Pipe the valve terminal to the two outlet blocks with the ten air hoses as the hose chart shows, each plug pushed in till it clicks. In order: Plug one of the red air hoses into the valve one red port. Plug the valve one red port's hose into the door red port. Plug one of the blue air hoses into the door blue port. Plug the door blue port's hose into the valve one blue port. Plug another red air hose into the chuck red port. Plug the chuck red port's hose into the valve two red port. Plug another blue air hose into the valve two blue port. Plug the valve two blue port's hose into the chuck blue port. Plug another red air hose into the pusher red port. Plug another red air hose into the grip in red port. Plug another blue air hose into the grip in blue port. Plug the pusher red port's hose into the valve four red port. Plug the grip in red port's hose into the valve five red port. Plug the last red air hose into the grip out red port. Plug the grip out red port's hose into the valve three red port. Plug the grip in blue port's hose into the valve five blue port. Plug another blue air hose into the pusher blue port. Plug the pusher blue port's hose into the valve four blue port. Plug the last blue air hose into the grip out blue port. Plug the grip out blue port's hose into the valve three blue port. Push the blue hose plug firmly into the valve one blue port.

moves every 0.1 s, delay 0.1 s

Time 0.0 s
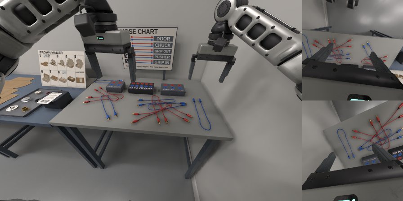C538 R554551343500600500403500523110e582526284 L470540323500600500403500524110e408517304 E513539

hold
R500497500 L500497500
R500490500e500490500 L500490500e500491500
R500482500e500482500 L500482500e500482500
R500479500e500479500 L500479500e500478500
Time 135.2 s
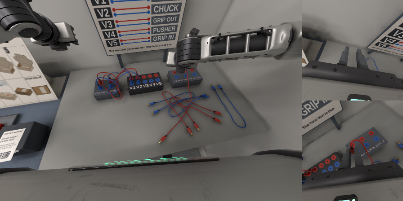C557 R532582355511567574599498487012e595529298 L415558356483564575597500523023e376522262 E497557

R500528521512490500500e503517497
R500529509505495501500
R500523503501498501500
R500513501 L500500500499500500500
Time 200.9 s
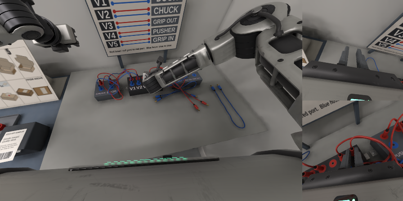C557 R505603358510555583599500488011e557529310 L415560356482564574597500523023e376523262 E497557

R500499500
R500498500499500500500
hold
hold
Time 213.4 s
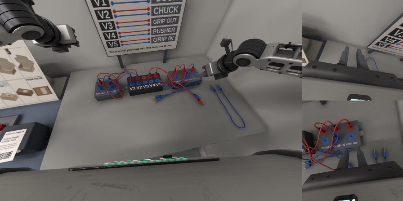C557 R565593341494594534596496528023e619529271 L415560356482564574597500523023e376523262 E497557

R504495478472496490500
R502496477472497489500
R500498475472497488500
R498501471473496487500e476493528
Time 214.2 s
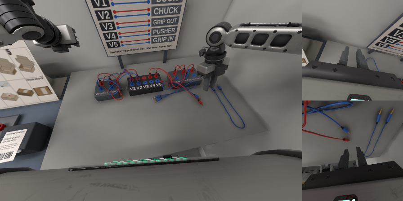C557 R565596320526591467589490544023e601527293 L415560356482564575597500523023e376523262 E497557

R499518496e492511506
R500510499e498505502
R500503500500500500500e499500501
Re500501500 Le500501500
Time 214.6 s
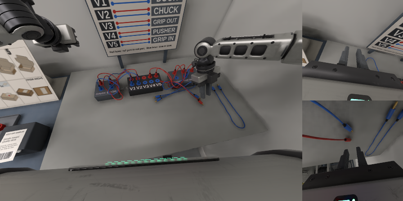C557 R564602318530588463588489546023e599528294 L415560356482564574597500523023e376523262 E497557

hold
hold
R500503500504495503500
R499504500508490506500
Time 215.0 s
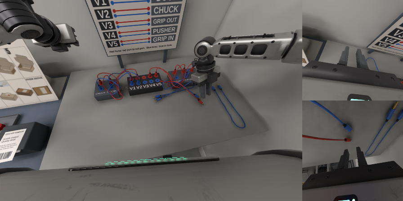C557 R564602318530589465587490549023e601529293 L415560356482564574597500523023e376523262 E497557

R499503500509489507500
R498503500509488507500
R497504500509488507500
R497503499509488507500
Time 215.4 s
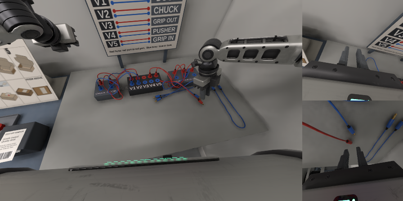C557 R563603318526595481579491561023e606529288 L415560356483564574597500523023e376523262 E497557

R498503499509489507500
R498504500508490506500
R499508500505493504500
R501513500
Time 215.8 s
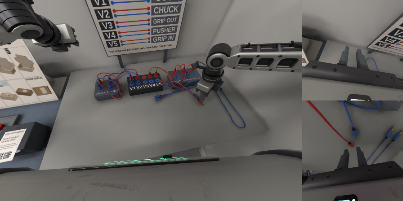C557 R562605318519598497569489572023e611529283 L415559356483564574597500523023e376523262 E497557

R501515500
R500513500
R500510500
R500508499
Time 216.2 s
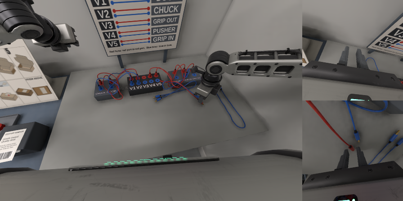C557 R563611317518598497568490572023e611532283 L415560356482564574597500523023e376523262 E497557

R500505499
R499502500
R499501500
hold
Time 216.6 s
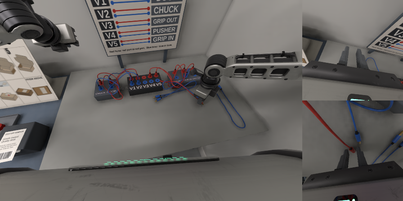C557 R562613317518598497568489572023e610532283 L415559356482564574597500523023e376523262 E497557

hold
hold
R501500500500500500477
hold
hold
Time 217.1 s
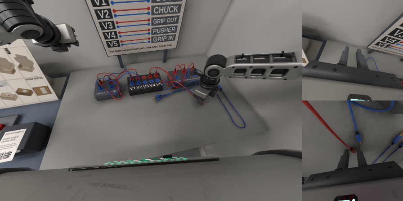C557 R563613317518598497568490572012e610532283 L415560356482564574597500523023e376523262 E497557

hold
hold
hold
R499489500e503492498
R498475500502501502500e506486494
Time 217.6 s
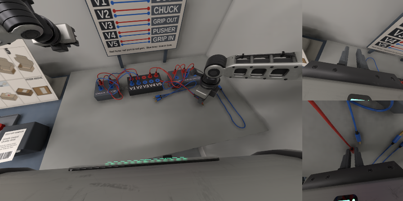C557 R563612317518598497568490572012e611531283 L415560356482564574597500523023e376523262 E497557

R496464501505502506500
R492457500508503509500
R484454497511504512500
R475456493512505513500
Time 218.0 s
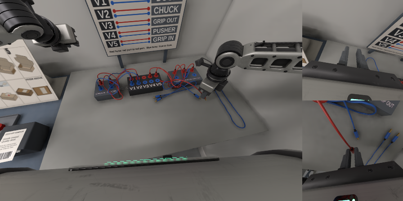C557 R558593317505599509573490568012e617526275 L415560356483564574597500523023e376523262 E497557

R466462493513506514500
R459468495514507514500
R453476501515508513500
R448483507515508513500e482495527
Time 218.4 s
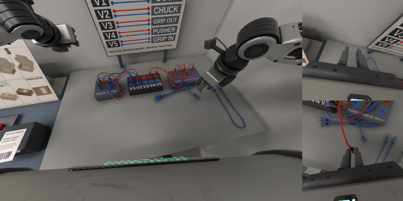C557 R544579315489595528580492559012e617523275 L415560356482564574597500523023e376523262 E497557

R447489513514508512500e475497535
R449493518514508511500e468500538
R451496521513509510500
R453497523512509508500
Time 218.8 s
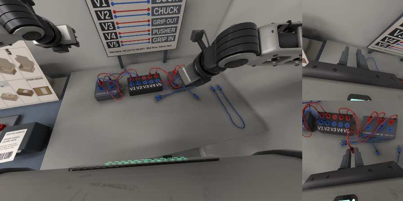C557 R521575321479584549588495547012e603523291 L415560356482564574597500523023e376523262 E497557

R456499527511509507500
R459502531510509506500
R462507535508509505500
R465512537507509504500
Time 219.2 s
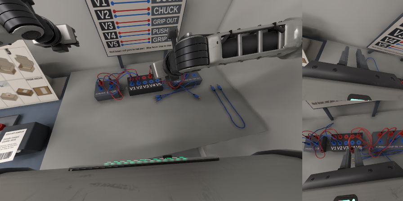C557 R502575333478573564594498534012e583528304 L415560356482564574597500523023e376523262 E497557

R472518537506508502500
R478523535505507502500
R486529529503505502500
R492533522502504501500
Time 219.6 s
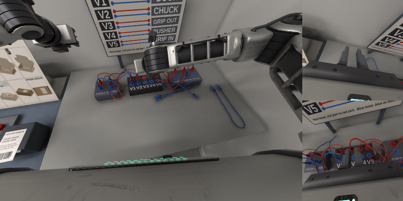C557 R489585350483567572597500522012e569536308 L415560356482564574597500523023e376523262 E497557

R496531514
R499526507
R501516503
R501507501
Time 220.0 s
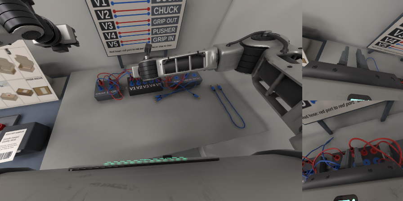C557 R488596354484566573598500521012e566542308 L415560356482564574597500523023e376523262 E497557

hold
R501501500
hold
hold
R500501500500501500500
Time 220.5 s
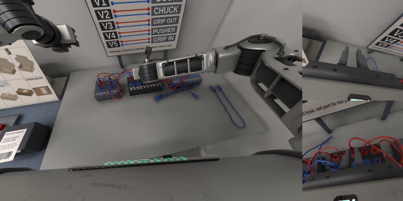C557 R488597354485566573598500521012e566542308 L415560356482564574597500523023e376523262 E497557

R500502500501501500500
R499503499503500500500
R499505499
R499505499
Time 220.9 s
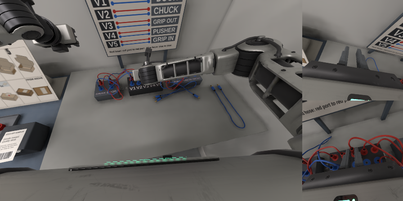C557 R488598353485564575598499520012e565543307 L415560356482564574597500523023e376523262 E497557

R500505500501500500500
R500506500
R500506500
R501506500
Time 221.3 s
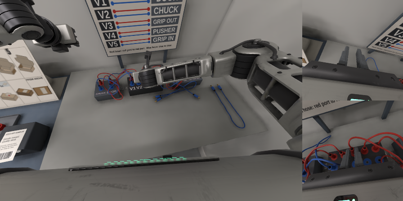C557 R488600354485563576598499520011e565545307 L415560356482564574597500523023e376523262 E497557

R501507500
R501508500
R501508500
R501509500
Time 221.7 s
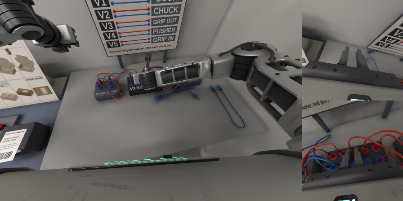C557 R487602354485563576598499520011e565546307 L415560356482564575597500523023e376523262 E497557

R501511500
R501513500
R501512500
R500501500499500500500
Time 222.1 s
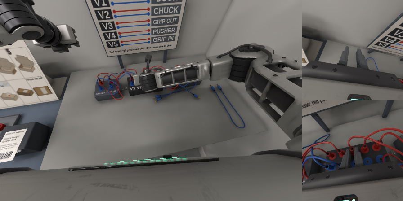C557 R487603354485562577598499520011e564547307 L415560356482564575597500523023e376523262 E497557

hold
R500500500498500499500
hold
hold
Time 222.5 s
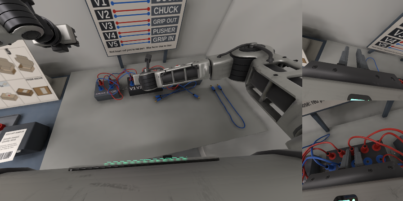C557 R488603353485563576598499520011e564546307 L415560356482564574597500523023e376523262 E497557

hold
R501500500499500500500
R501499500
hold
hold
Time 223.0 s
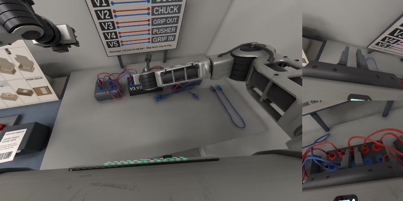C557 R488603353485564576598499520011e565546307 L415560356483564574597500523023e376523262 E497557

R500499500500500500515
R500499500500500500512
hold
hold
R501494494
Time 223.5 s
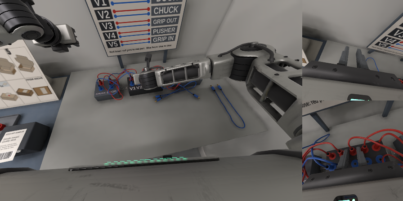C557 R488602353485564576598500520023e565546307 L415560356482564574597500523023e376523262 E497557

R504484483
R506476474499500499500
R507471468498499499500
R510467466494497498500
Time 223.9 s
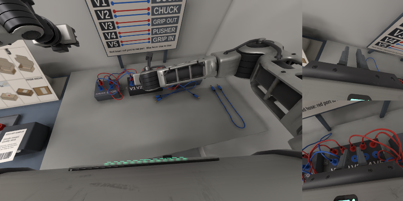C557 R490595345485565575598499521023e569542307 L415560356483564574597500523023e376523262 E497557

R514464466489495495500
R521464470485493493500
R530467476483492491500
R539472485481492490500
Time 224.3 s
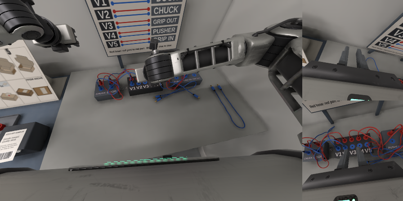C557 R497579331485577561596496529023e579529305 L415560356483564575597500523023e376523262 E497557

R546480492480492489500
R552488496480491488500
R555494498480491486500
R556500499481491485500
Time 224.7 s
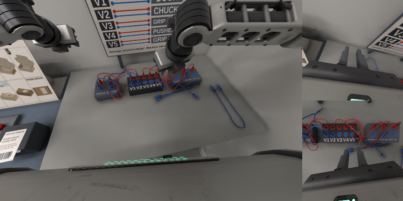C557 R518572328493593535590490543023e595522297 L415560356483564575597500523023e376523262 E497557

R554505498481492485500
R552513498482493485500
R550522499484493484500
R546531500486494485500
